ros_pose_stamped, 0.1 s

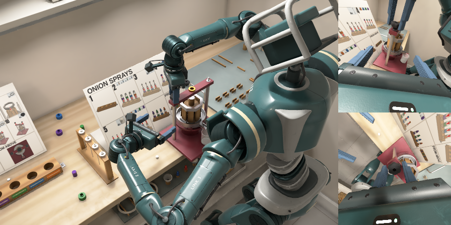R 366 179 249, 3 0 -100, 91 -41 3, 39. L 327 282 203, 25 -95 -21, -97 -25 0, 109. Base. Camera -398 806 1057, 58 -46 -67, -64 -77 -3
right_pose: {position: {x: 0.3657, y: 0.1795, z: 0.2486}, orientation: {x: 0.838, y: 0.545, z: 0.011, w: 0.008}}
right_gripper: {position: 0.0393}
left_pose: {position: {x: 0.3271, y: 0.2824, z: 0.2029}, orientation: {x: 0.614, y: -0.475, z: 0.498, w: 0.386}}
left_gripper: {position: 0.1085}
base: {forward: 0.0000, left: 0.0000, turn_left: 0.000}

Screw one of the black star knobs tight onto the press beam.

right_pose: {position: {x: 0.3658, y: 0.1784, z: 0.2483}, orientation: {x: 0.679, y: 0.734, z: 0.010, w: 0.010}}
left_pose: {position: {x: 0.3271, y: 0.2825, z: 0.2030}, orientation: {x: 0.614, y: -0.475, z: 0.498, w: 0.386}}
base: {forward: 0.0000, left: -0.0001, turn_left: 0.000}
